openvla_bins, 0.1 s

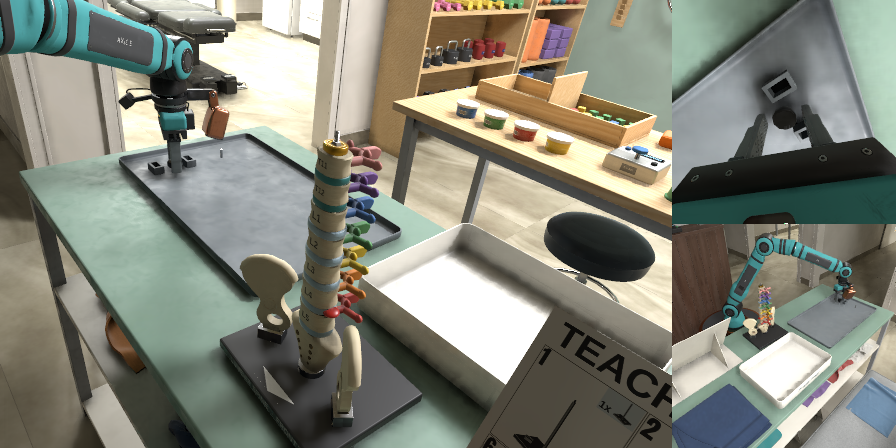R -354 -137 1088, -10 85 51, -37 -51 78, 49. Camera 1268, 10 -85 -52

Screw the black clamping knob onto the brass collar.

128 128 128 128 128 128 20
